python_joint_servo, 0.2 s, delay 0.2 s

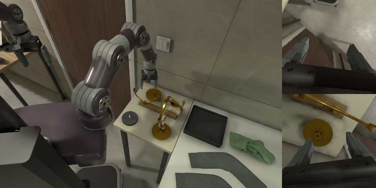R joints 35 53 24 72 0 32 -35, 438 -448 118, -1 1 -100, 0 100 1, 80. L joints -19 -1 8 118 0 55 19, 338 91 419, 0 0 -100, 0 100 0, 94. Torso joints 834. Base. Camera -332 -322 891, 67 -7 -74, -10 -100 0
right.servo_j([0.603, 0.923, 0.419, 1.250, 0.006, 0.564, -0.608])
right.gripper.move(0.080)
left.servo_j([-0.333, -0.017, 0.136, 2.062, 0.002, 0.958, 0.332])
left.gripper.move(0.094)
torso.move(0.834)
base.move(0.000, 0.000, 0.000)

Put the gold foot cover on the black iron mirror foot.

right.servo_j([0.648, 1.214, 0.325, 0.978, -0.003, 0.626, -0.646])
left.servo_j([-0.332, -0.018, 0.136, 2.063, 0.002, 0.959, 0.331])
